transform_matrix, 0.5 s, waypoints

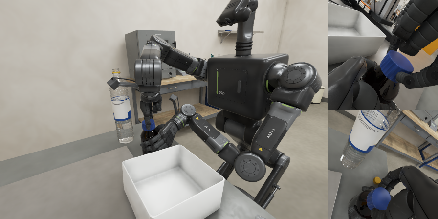R 468 -48 139, -1 0 -100, -41 -91 0, 38, tips 17 19 125, 24 73 126, 6 71 125, -10 43 56, -22 42 51. L 487 -57 61, 83 -42 -37, -46 -89 0, 47, tips 15 -14 123, 20 -75 125, 4 -78 125, -12 -82 121, -27 -84 109. Camera 679 447 384, -46 -82 -35, -86 51 -5
right matrix: 0.913 -0.408 -0.005 0.468 -0.408 -0.913 0.000 -0.048 -0.005 0.002 -1.000 0.139; gripper: 0.038; thumb: 0.017 0.019 0.125; index: 0.024 0.073 0.126; middle: 0.006 0.071 0.125; ring: -0.010 0.043 0.056; little: -0.022 0.042 0.051
left matrix: 0.329 -0.456 0.827 0.487 -0.167 -0.890 -0.425 -0.057 0.929 0.001 -0.369 0.061; gripper: 0.047; thumb: 0.015 -0.014 0.123; index: 0.020 -0.075 0.125; middle: 0.004 -0.078 0.125; ring: -0.012 -0.082 0.121; little: -0.027 -0.084 0.109

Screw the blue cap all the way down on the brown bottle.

right matrix: 0.914 -0.406 -0.004 0.468 -0.406 -0.914 0.003 -0.048 -0.005 -0.001 -1.000 0.139; gripper: 0.023; thumb: 0.020 0.064 0.107; index: 0.021 0.047 0.118; middle: 0.006 0.049 0.117
left matrix: 0.329 -0.457 0.826 0.487 -0.167 -0.889 -0.426 -0.057 0.929 0.002 -0.369 0.061; gripper: 0.032; thumb: 0.017 -0.055 0.112; index: 0.020 -0.053 0.120; middle: 0.004 -0.064 0.120; ring: -0.012 -0.075 0.120; little: -0.026 -0.080 0.110
